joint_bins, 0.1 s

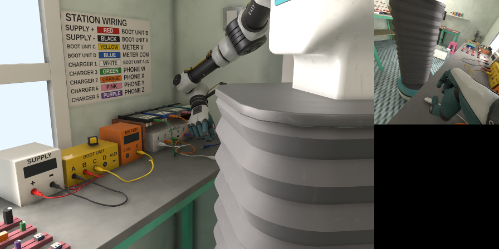R joints -25 70 51 124 -96 -111, 69 -574 61, -33 25 -91, 41 91 10, 12, tips 17 28 107, 18 66 108, 6 44 74, -10 40 66, -22 39 59. Torso joints 433. Base. Camera 243 431 361, -9 -97 -23, -100 9 0

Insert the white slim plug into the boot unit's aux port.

129 124 126 127 133 121 31 128 128 128 128 128 128 128 128 128 128 128 128 128 128 128 128 128 128 128
